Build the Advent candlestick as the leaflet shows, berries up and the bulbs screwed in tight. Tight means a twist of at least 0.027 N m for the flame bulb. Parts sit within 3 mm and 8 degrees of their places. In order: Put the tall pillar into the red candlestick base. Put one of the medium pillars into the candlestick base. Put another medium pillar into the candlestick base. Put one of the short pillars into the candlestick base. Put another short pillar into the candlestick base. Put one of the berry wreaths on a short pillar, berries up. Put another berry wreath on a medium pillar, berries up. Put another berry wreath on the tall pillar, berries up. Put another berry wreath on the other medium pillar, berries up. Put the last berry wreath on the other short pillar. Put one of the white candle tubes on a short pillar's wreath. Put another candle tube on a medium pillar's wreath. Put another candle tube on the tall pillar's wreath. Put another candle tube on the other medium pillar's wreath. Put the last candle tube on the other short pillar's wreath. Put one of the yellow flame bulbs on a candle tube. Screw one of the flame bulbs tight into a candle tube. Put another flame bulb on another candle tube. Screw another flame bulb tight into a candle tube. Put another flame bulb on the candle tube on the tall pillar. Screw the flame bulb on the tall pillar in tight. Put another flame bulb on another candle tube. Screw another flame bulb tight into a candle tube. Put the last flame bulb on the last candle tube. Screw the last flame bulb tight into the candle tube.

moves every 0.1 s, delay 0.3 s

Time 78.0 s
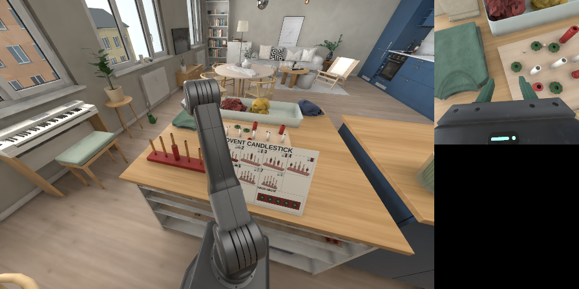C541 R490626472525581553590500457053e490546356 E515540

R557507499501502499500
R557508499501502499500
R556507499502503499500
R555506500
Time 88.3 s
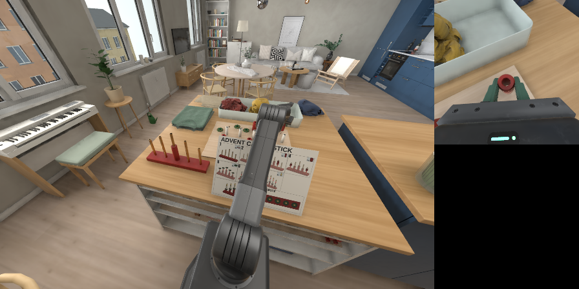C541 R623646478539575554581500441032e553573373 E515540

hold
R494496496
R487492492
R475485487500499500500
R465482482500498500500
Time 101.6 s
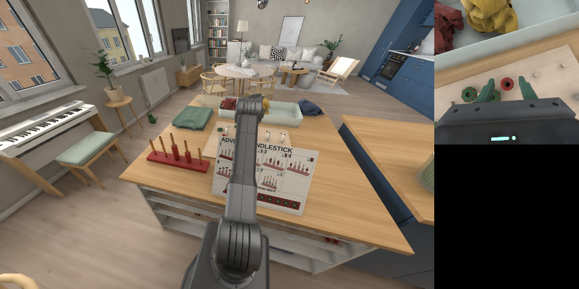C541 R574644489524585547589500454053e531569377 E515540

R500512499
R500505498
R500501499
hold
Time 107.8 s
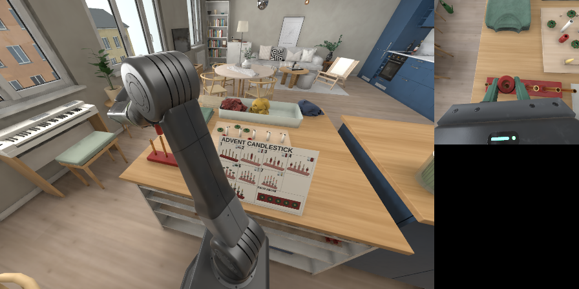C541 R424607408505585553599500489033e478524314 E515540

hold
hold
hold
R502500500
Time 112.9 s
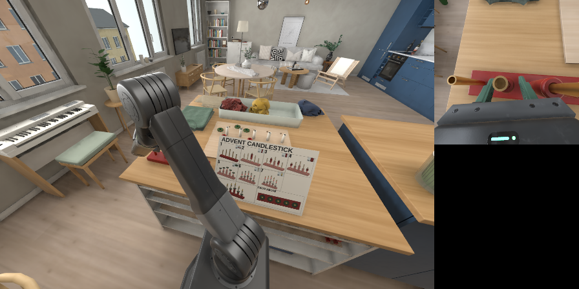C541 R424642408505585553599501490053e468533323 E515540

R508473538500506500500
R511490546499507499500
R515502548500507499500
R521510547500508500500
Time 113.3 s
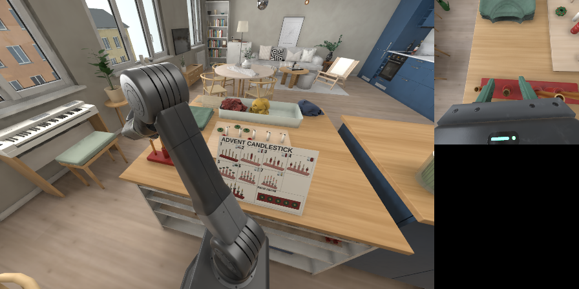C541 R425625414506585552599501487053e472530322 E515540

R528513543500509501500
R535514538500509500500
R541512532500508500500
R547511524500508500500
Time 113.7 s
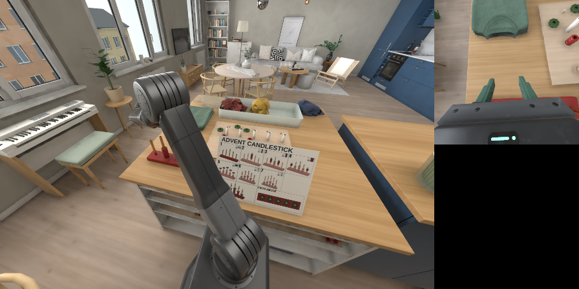C541 R431625434512586550597500477053e470538334 E515540

R550510516501508500500
R551510511501508500500
R551510509500507500500
R552512507500507500500
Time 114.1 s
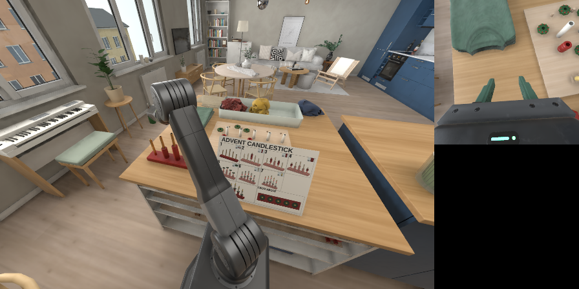C541 R447631448518586547593500464053e473544345 E515540

R552513506500507500500
R552513505500507500500
R551513505500507500500
R550513505500507500500
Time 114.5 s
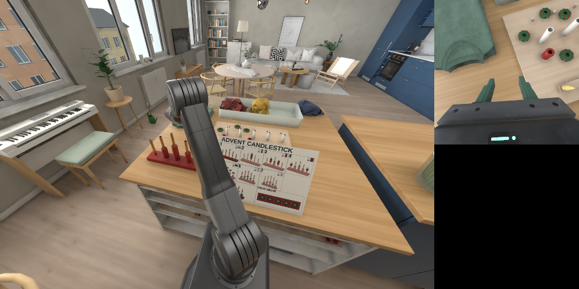C541 R469636453523586545589500454053e481543350 E515540

R550512504500507500500
R547511503500507500500
R542510503500506500500
R534508503500504500500
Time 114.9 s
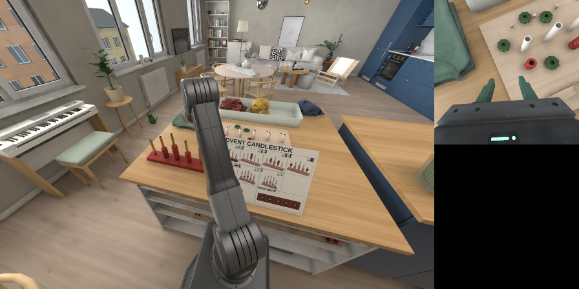C541 R491642457528586542584500445053e490544355 E515540

R527506501500503500500
R518506500500502500500
R509507499500501500500
R503505500
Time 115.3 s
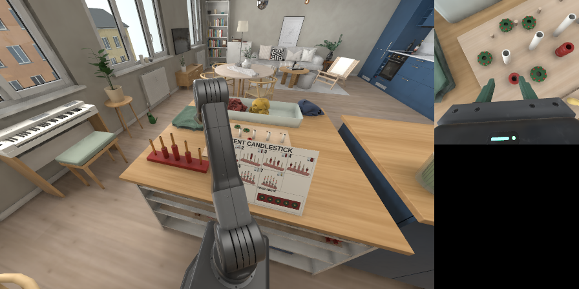C541 R509647459531587539579500438053e497546359 E515540

hold
R501500499
hold
hold
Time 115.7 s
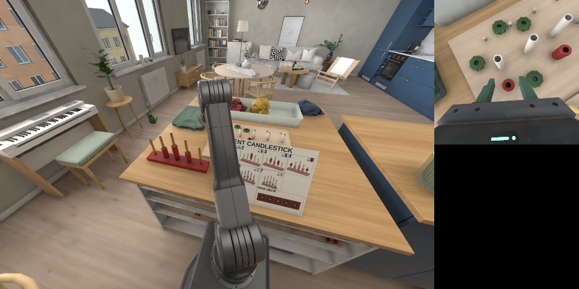C541 R513650459532587539577500437053e499548361 E515540

hold
hold
hold
R500498498
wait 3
R500506498
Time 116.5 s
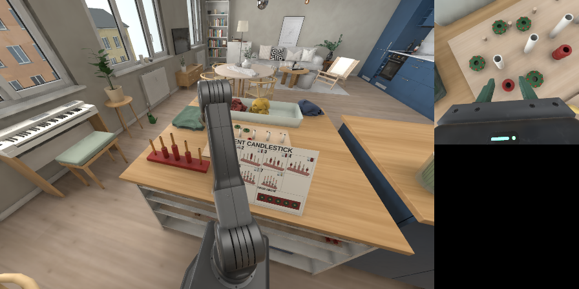C541 R513650459532587539577500437053e499548361 E515540

R500513496
R500521496
R500525497
R500521498
R499513498
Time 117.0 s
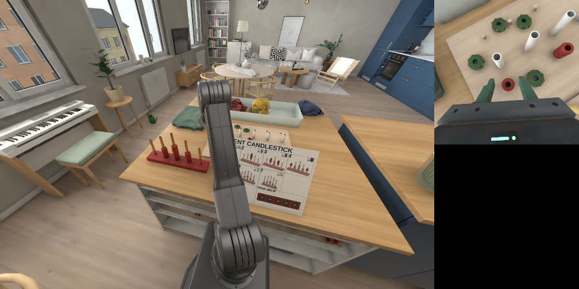C541 R513654458532587539577500437053e499550362 E515540

R500505499
hold
hold
R500499498500500500473
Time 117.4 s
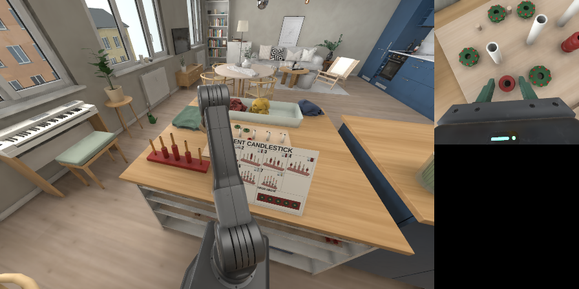C541 R513662458532587539577500437053e498553365 E515540

hold
R501499499
hold
hold
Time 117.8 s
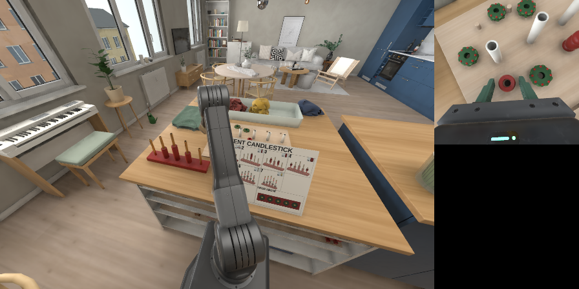C541 R513662458532587539577500437053e498553365 E515540

hold
hold
R500499499500500500493
R500499499500500500504
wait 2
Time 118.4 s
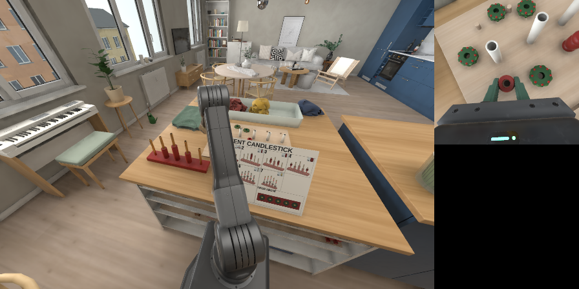C541 R513662458532587539577500437032e498553365 E515540

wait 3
R501496498
R501491498
R501482499
R500477499
R500479499
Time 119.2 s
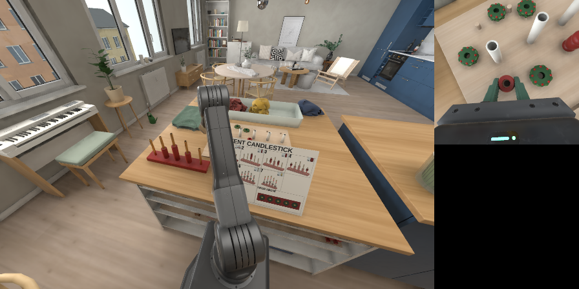C541 R513662458532587538577500437032e498553365 E515540

R500485499
R501491499
hold
hold
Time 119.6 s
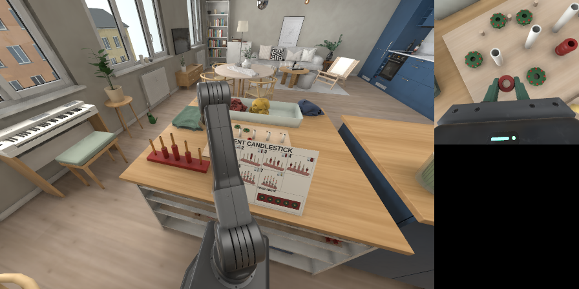C541 R513654458532587539577500437032e498549362 E515540

hold
R495497497
R487493494500499501500
R475487490500497500500
R466483486500495500500
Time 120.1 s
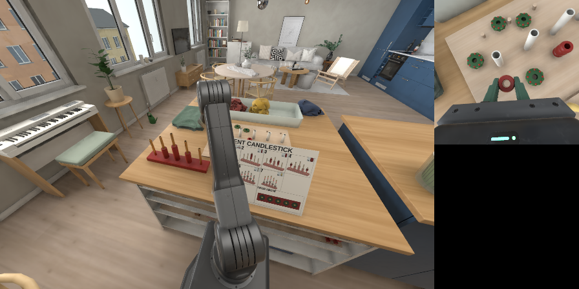C541 R513652458532587538577500437032e499548361 E515540

R458480482500495500500
R455478480500494500500
R453478478500494500500
R453478477500494501500
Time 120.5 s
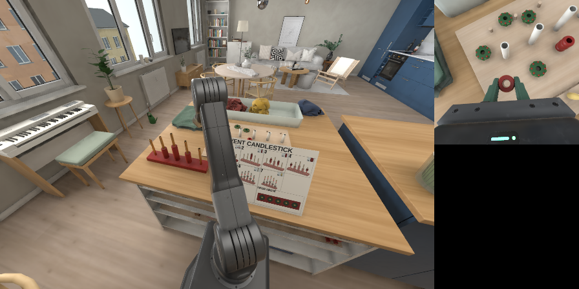C541 R503648454530587540580500440032e495544356 E515540

R453478478500494501500
R454478479500494500500
R454477479500494500500
R454478478500493500500
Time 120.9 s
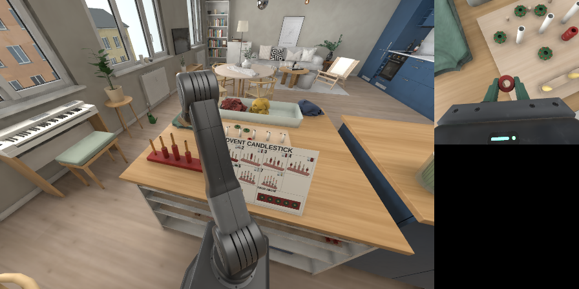C541 R483639445526587543585500447032e488538346 E515540

R453478479500493501500
R452480480500494501500
R451481480499494500500
R451483480499494500500
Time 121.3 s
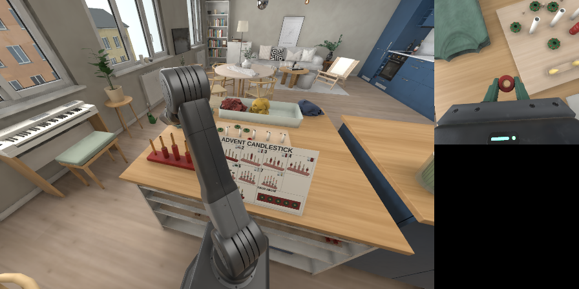C541 R463629436523586545590500456032e482533337 E515540

R450487479500493500500
R450492478500493500500
R449496478500493501500
R450499478500494501500
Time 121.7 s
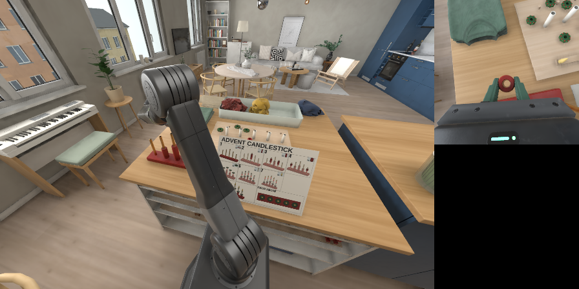C541 R442621427518587546593500464032e476532330 E515540

R455501479500494500500
R462504482500495500500
R472508487500496501500
R481511492500497501500
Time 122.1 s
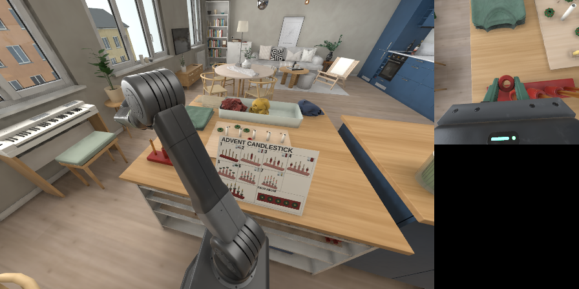C541 R420620418513587548596500473032e467534325 E515540

R491511496
R498509498
R501505499
hold
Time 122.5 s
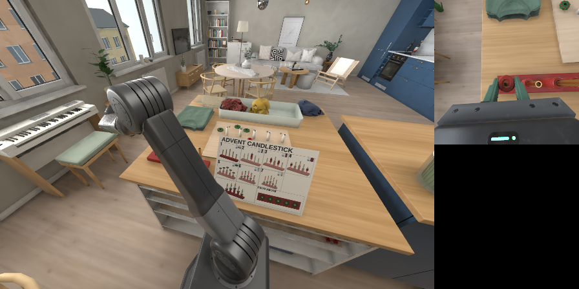C541 R407623412510587549598500479032e461538323 E515540

hold
R501499499
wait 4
R500500499
R500502499
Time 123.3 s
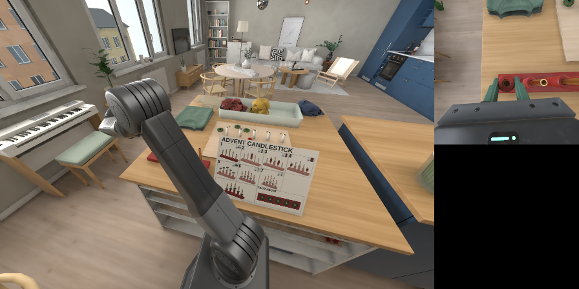C541 R406626412510587549598500480032e460538324 E515540

R500504499
R500506499
R501504499
hold
hold
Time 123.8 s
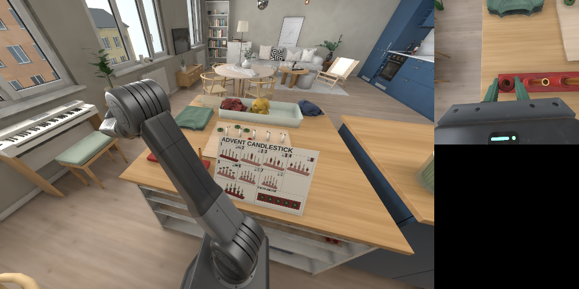C541 R405627411510587549598500480032e459539324 E515540

R500505500
R500512500
R501522500
R502530500
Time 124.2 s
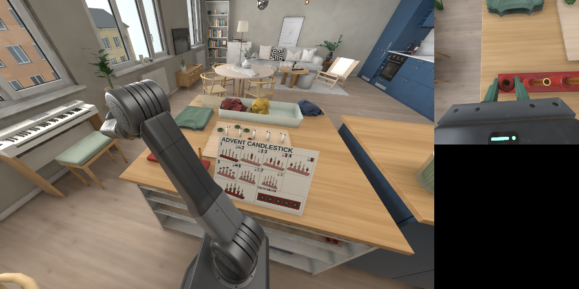C541 R405628411510587549598500480032e459539324 E515540

R502538500
R501539500
R501537499
R500531498
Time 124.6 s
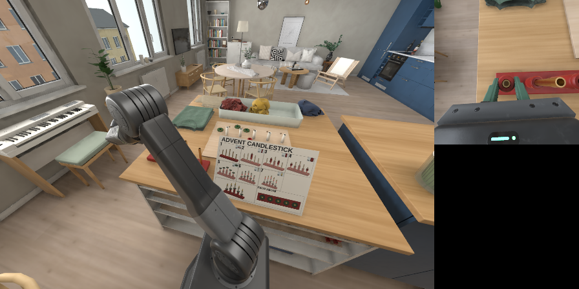C541 R406639412510587549598500480032e457542326 E515540

R501522498
R500514499500500500521
R501506499
R500502499
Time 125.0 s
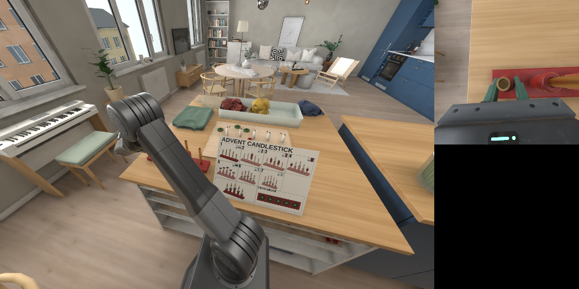C541 R405654411510587549598500480032e452549330 E515540

hold
hold
R501499499
hold
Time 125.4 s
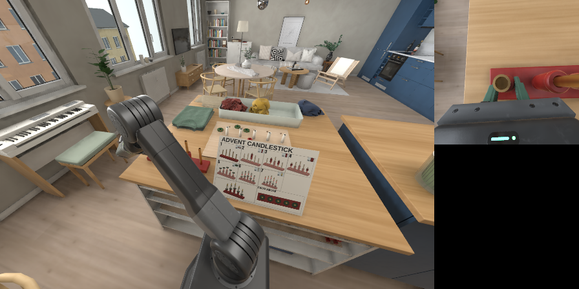C541 R405657411510587549598500480042e450551331 E515540

hold
R500495494
R499489487
R498480477
R501473470500501500500
R514468467500504500500
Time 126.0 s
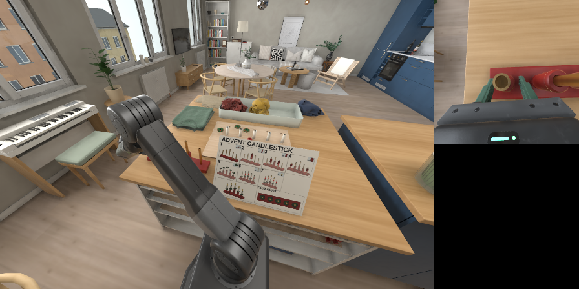C541 R405657410510587549598500480053e451550330 E515540

R529468469500507500500
R541471474500508500500
R548475479500509500500
R551476483500510500500
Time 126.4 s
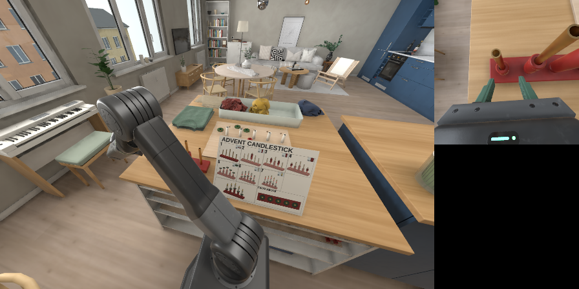C541 R407646399511587549597500477053e455541322 E515540

R551476484500510499500
R551475486499510499500
R552475489499511500500
R554475494500511500500
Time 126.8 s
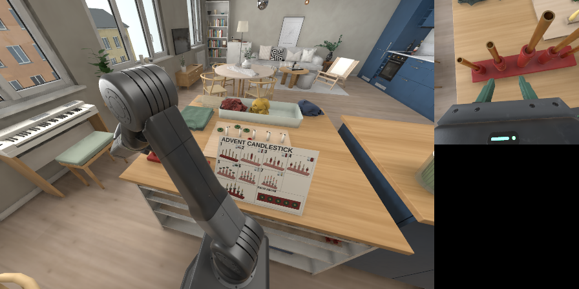C541 R426635390517587547594501465053e469528313 E515540

R554475499500511499500
R553477507500511499500
R553481514500512499500
R552490520500512500500
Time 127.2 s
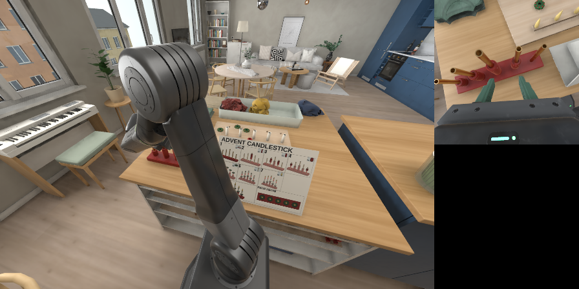C541 R448624386524587544587501451053e485520307 E515540

R551499525500511500500
R549507527500511499500
R548513527500511499500
R547517527500510499500
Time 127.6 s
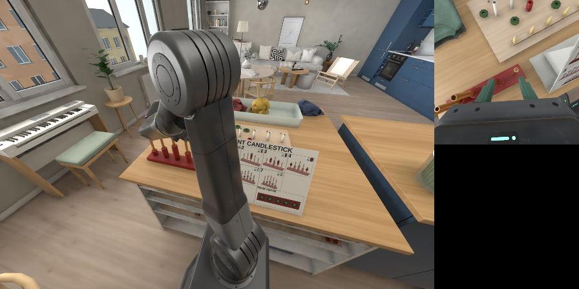C541 R469617391531587539578501437053e495517305 E515540

R546517528500510500500
R546517529501510500500
R546517530501510500500
R546518529500510499500
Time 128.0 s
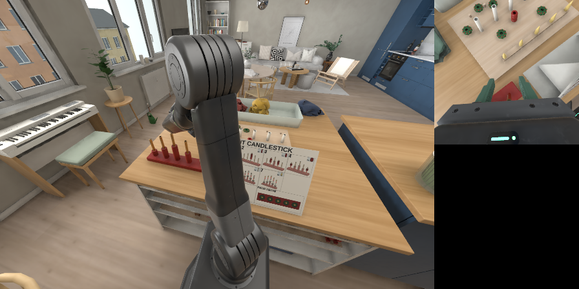C541 R490622403537587533567500426053e497519314 E515540

R545519529500510499500
R545520529501510500500
R546520530501510500500
R547519530501510499500
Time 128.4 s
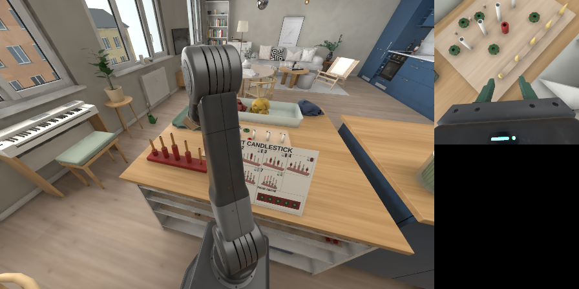C541 R508629415541587527555500417053e499523328 E515540

R547518530501510499500
R547517529500510500500
R546517527500510500500
R541516524501509499500
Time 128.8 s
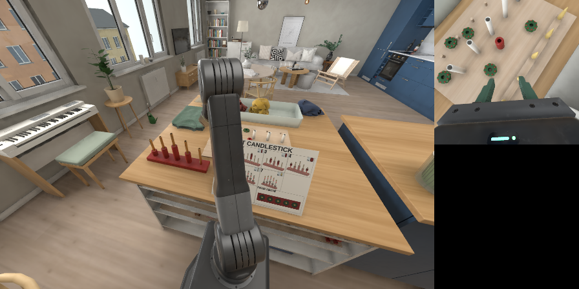C541 R528638428545587521542500409053e504532343 E515540

R534514521501508499500
R527511516501506500500
R522508513501505500500
R516505509500504500500
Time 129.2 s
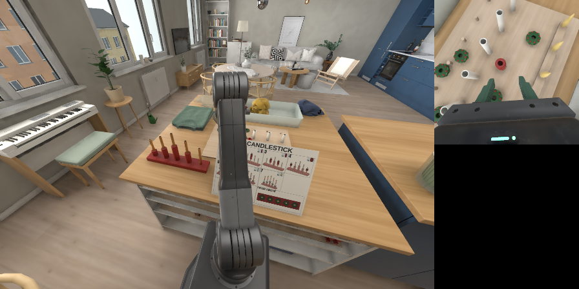C541 R546645440548587514529500404053e511542357 E515540

R511503505
R506501502
hold
hold
